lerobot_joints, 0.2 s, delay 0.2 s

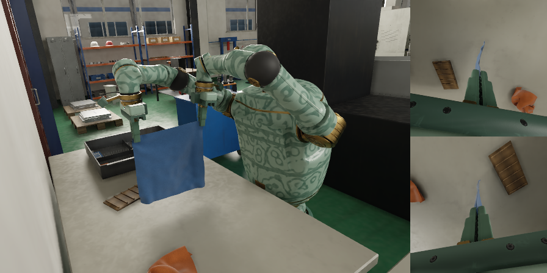R joints 136 5 -115 48 -97 123 -5, 618 -96 291, 0 -6 -100, 0 -100 6, 2. L joints 146 -2 -90 95 155 -101 126, 365 -97 292, 14 -5 -99, 1 100 -5, 2. Torso joints 212. Base. Camera 850 753 570, -48 -82 -32, -85 52 -7
{"right_j1.pos": 136.4, "right_j2.pos": 4.8, "right_j3.pos": -115.1, "right_j4.pos": 47.7, "right_j5.pos": -97.3, "right_j6.pos": 122.6, "right_j7.pos": -4.7, "right_grip.pos": 2, "left_j1.pos": 146.4, "left_j2.pos": -1.6, "left_j3.pos": -89.7, "left_j4.pos": 94.7, "left_j5.pos": 154.8, "left_j6.pos": -100.7, "left_j7.pos": 126.5, "left_grip.pos": 2, "t1.pos": 212.0, "forward.pos": 0.0, "left.pos": 0.0, "turn_left.pos": 0.0}

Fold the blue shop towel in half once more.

{"right_j1.pos": 136.5, "right_j2.pos": 4.9, "right_j3.pos": -115.0, "right_j4.pos": 48.0, "right_j5.pos": -97.3, "right_j6.pos": 122.5, "right_j7.pos": -4.5, "right_grip.pos": 0, "left_j1.pos": 146.4, "left_j2.pos": -1.7, "left_j3.pos": -89.7, "left_j4.pos": 94.7, "left_j5.pos": 154.9, "left_j6.pos": -100.7, "left_j7.pos": 126.5, "left_grip.pos": 0, "t1.pos": 212.1, "forward.pos": -64.5, "left.pos": 0.0, "turn_left.pos": 0.0}
